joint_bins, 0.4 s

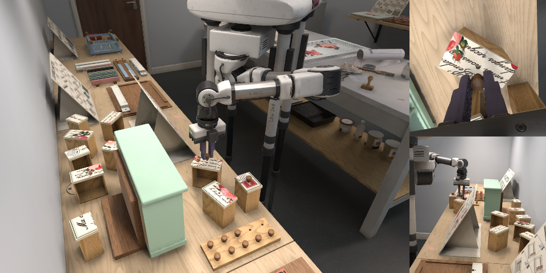R joints -83 103 81 141 75 85 66, 534 51 143, 0 0 -100, -82 57 0, 16. Torso joints 669. Base. Camera 1205 406 718, -73 -40 -55, -48 88 0

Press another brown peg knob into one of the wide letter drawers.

129 127 132 133 132 125 123 1 128 128 128 128
